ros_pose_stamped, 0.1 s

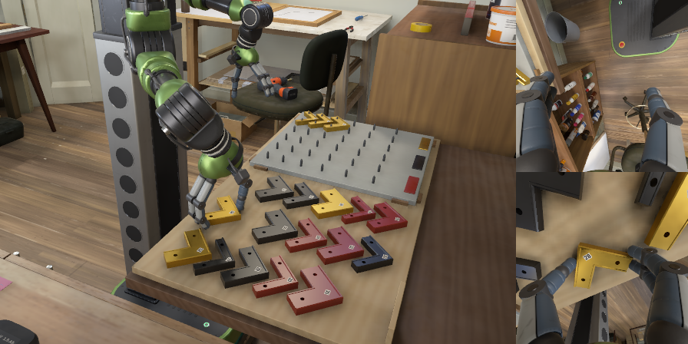R 353 -396 924, 0 0 -100, -44 -90 0, 74, tips 0 -46 146, 12 44 146, -12 46 147. L 136 202 956, 26 -10 -96, -94 22 -27, 126, tips 0 75 145, 12 -74 147, -12 -74 147. Base. Camera 713 -1052 1420, -35 81 -48, 91 41 3
right_pose: {position: {x: 0.3534, y: -0.3962, z: 0.9236}, orientation: {x: -0.974, y: 0.226, z: 0.002, w: 0.002}}
right_gripper: {position: 0.0737}
right_thumb: {thumb_x: 0.0000, thumb_y: -0.0459, thumb_z: 0.1455}
right_index: {index_x: 0.0115, index_y: 0.0440, index_z: 0.1465}
right_middle: {middle_x: -0.0115, middle_y: 0.0459, middle_z: 0.1466}
left_pose: {position: {x: 0.1358, y: 0.2018, z: 0.9562}, orientation: {x: -0.614, y: 0.777, z: -0.118, w: 0.071}}
left_gripper: {position: 0.1261}
left_thumb: {thumb_x: 0.0000, thumb_y: 0.0752, thumb_z: 0.1454}
left_index: {index_x: 0.0115, index_y: -0.0741, index_z: 0.1465}
left_middle: {middle_x: -0.0115, middle_y: -0.0741, middle_z: 0.1465}
base: {forward: 0.0000, left: 0.0000, turn_left: 0.000}

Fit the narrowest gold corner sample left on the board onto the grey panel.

right_pose: {position: {x: 0.3534, y: -0.3963, z: 0.9237}, orientation: {x: -0.974, y: 0.226, z: 0.002, w: 0.002}}
right_gripper: {position: 0.0558}
right_thumb: {thumb_x: 0.0000, thumb_y: -0.0375, thumb_z: 0.1455}
right_index: {index_x: 0.0115, index_y: 0.0387, index_z: 0.1465}
right_middle: {middle_x: -0.0115, middle_y: 0.0388, middle_z: 0.1466}
left_pose: {position: {x: 0.1356, y: 0.2020, z: 0.9563}, orientation: {x: -0.614, y: 0.777, z: -0.118, w: 0.071}}
base: {forward: -0.0001, left: 0.0001, turn_left: 0.000}
